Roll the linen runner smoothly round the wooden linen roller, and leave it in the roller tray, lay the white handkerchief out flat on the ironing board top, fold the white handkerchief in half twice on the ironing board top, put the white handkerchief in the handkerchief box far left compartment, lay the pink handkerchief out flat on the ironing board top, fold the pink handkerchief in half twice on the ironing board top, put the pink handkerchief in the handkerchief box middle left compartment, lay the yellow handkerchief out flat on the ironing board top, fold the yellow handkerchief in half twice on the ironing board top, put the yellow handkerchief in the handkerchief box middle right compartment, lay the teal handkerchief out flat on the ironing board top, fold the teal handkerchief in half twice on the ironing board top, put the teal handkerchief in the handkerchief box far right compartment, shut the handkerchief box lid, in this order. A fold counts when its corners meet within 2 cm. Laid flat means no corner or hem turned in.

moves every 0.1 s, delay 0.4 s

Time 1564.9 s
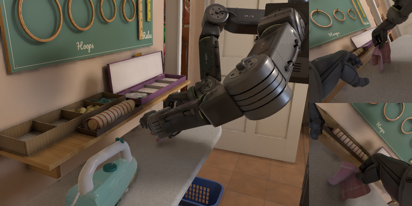C517 R512588500463591518418458540000t514536603i516548606m503548605r489542602l476543592e558500529 L500589462504584555542548423040t512487605i518435606m503434606r489434602l477432592e546528370

hold
hold
hold
hold
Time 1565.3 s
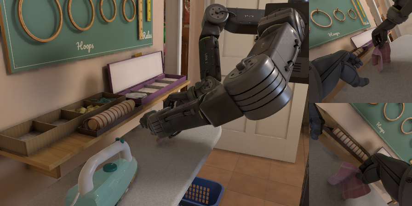C517 R512588500463591518418458540000t514536603i516548606m503548605r489542602l476543592e558500529 L500589462504584555542548423040t512487605i518435606m503434606r489434602l477432592e546528370

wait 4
R502499502
R504493507500499502500e501491501
R506485513501498503500e503480504
R508479520501497503500e505474510
R507476525502497503500
R506476529501497503500
R504477531501497503500e508480531 L501500501
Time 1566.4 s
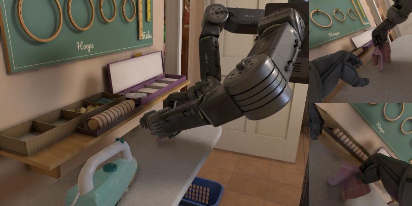C517 R512587500462591518418458540000t514536603i516548606m503548605r489542602l476543592e558499529 L500589462504584555542548423040t512487605i518435606m503434606r489434602l477432592e546528370

R503480532501497503500e510484535
R504481533501497503500e511487538
R504482535502497503500
R505481536502498504500
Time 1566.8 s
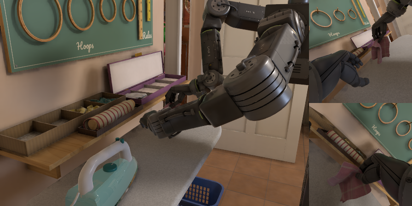C517 R514580507459589518419455537000t514536603i516548606m503548605r489542602l476543592e560491533 L500589462504583555542548423040t512487605i518435606m503434606r489434602l477432592e546528369

R506481539502499504500
R507480541502500505500e519486537
R507480545e523491546
R506480547502501505500e528497554
